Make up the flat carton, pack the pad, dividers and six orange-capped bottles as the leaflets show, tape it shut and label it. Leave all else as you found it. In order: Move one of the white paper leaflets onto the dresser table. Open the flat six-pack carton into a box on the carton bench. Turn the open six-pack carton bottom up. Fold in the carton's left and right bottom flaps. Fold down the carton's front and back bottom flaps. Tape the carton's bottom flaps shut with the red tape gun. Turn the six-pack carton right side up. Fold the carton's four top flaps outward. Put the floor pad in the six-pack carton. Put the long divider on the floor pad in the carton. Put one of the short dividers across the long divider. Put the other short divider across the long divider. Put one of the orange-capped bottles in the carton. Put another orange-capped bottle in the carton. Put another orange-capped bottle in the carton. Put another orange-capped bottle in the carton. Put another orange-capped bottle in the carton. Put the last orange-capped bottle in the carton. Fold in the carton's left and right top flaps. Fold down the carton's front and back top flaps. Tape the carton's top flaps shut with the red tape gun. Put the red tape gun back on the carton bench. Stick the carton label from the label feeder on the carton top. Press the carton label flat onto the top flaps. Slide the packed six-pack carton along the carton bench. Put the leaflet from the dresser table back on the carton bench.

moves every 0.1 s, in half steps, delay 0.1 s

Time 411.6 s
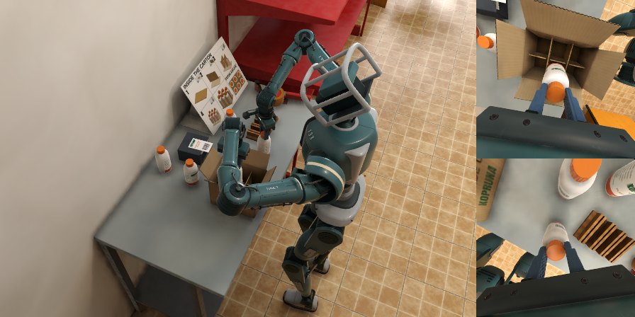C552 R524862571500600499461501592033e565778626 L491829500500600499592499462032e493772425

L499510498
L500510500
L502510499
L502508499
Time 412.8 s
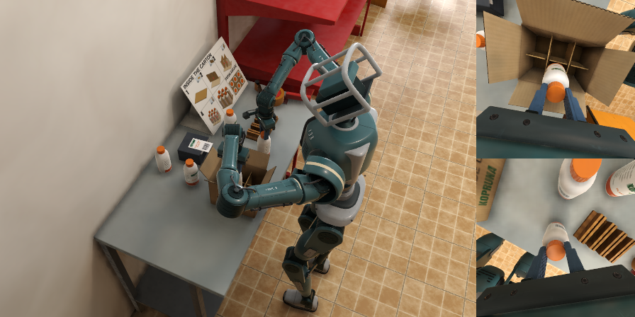C552 R524862571500600499461501592033e565778626 L491836499500600499592499462032e492774425

L502510499
L502510499
L500510500
L499510498
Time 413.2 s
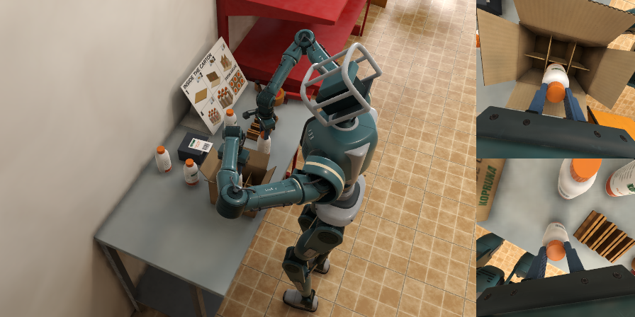C552 R524862571500600499461501592033e565778626 L491839499500600499592499462032e491776425

L499510498
L500510500
L500510500
L500510500
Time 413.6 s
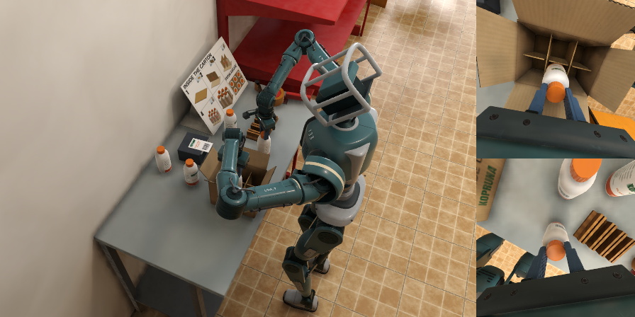C552 R524862571500600499461501592033e565778626 L491841499500600499592499462032e491777426

L500510500
L500510500
L500510500
L500510500
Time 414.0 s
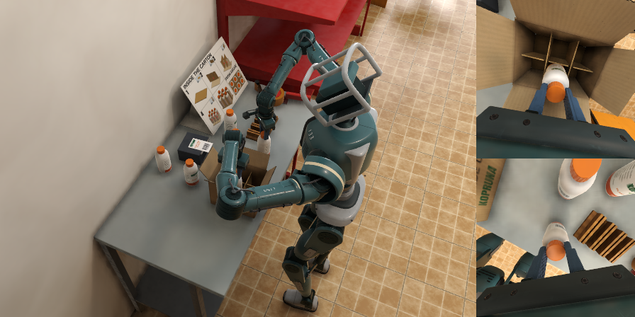C552 R524862571500600499461501592033e565778626 L491843499500600499592500462032e491778426

L500510500
L500510500
L500510500
L500510500
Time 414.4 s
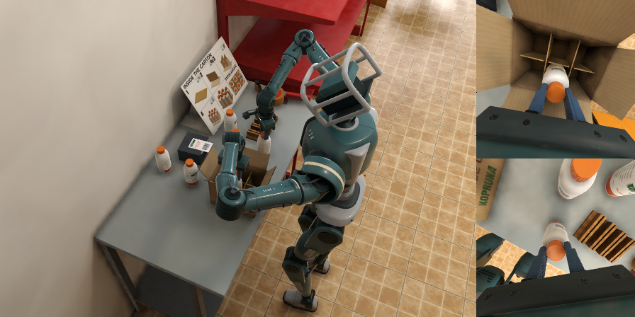C552 R524862571500600499461501592033e565778626 L491846499500600499592499462032e490779426

L500510500
L500510500
L500508500
L500508500
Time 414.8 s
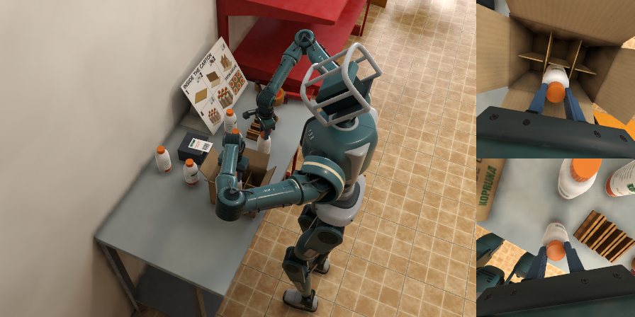C552 R524862571500600499461501592033e565778626 L491849499500600499592499462032e490780426

L500510500
L501510502
L501508502e500496504
L501508502
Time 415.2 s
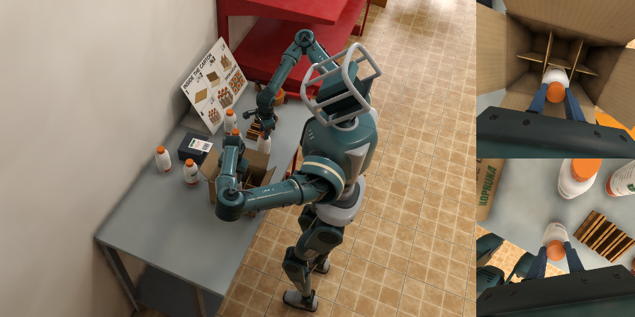C552 R524862571500600499461501592033e565778626 L491851499500600499592499462032e489781427

L502508499
L502508499
L500510500
L500510500
